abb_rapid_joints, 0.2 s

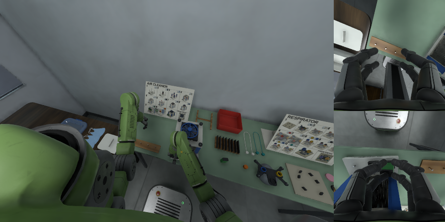R joints -40 -12 33 81 136 125 81, 360 41 96, 1 1 -100, -9 100 1, 8, tips 18 -12 147, 18 12 147, -18 12 146, -18 -10 146. L joints 19 -24 70 64 124 142 -143, 436 323 210, 0 0 -100, 37 -93 0, 51, tips 18 33 147, 18 -33 147, -18 -33 147, -18 33 146. Torso joints 847. Base. Head 17 52. Camera 102 24 887, 59 18 -78, 30 -96 0
T_ROB_R: MoveAbsJ [-40.4,-12.1,32.6,80.5,136.1,124.9,81.4], vmax, fine, tool0;
T_ROB_R: g_MoveTo 7.6;
T_ROB_R: Set_thumb [18.4,-12.0,146.5];
T_ROB_R: Set_index [18.4,11.6,146.5];
T_ROB_R: Set_middle [-18.4,11.9,146.0];
T_ROB_R: Set_ring [-18.4,-10.3,145.5];
T_ROB_L: MoveAbsJ [19.3,-24.1,70.5,63.9,124.1,142.4,-143.0], vmax, fine, tool0;
T_ROB_L: g_MoveTo 50.6;
T_ROB_L: Set_thumb [18.3,33.5,146.8];
T_ROB_L: Set_index [18.4,-33.1,146.7];
T_ROB_L: Set_middle [-18.4,-33.0,146.7];
T_ROB_L: Set_ring [-18.4,33.3,146.5];
Set_torso [847.0];
Set_base [0.0,0.0,0.0];
Set_head [17.2,51.6];

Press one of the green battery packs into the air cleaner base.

T_ROB_R: MoveAbsJ [-40.3,-11.4,30.9,79.6,137.5,122.7,82.6], vmax, fine, tool0;
T_ROB_R: g_MoveTo 8.2;
T_ROB_R: Set_thumb [18.3,-11.6,146.6];
T_ROB_R: Set_index [18.4,12.0,146.7];
T_ROB_R: Set_middle [-18.4,12.4,147.1];
T_ROB_R: Set_ring [-18.4,-12.4,146.4];
T_ROB_L: MoveAbsJ [19.1,-23.9,70.5,63.7,124.0,142.5,-143.0], vmax, fine, tool0;
T_ROB_L: Set_thumb [18.3,33.3,146.9];
T_ROB_L: Set_index [18.4,-33.1,146.8];
T_ROB_L: Set_middle [-18.4,-33.4,146.8];
T_ROB_L: Set_ring [-18.4,33.8,146.6];
Set_base [0.1,0.0,0.0];
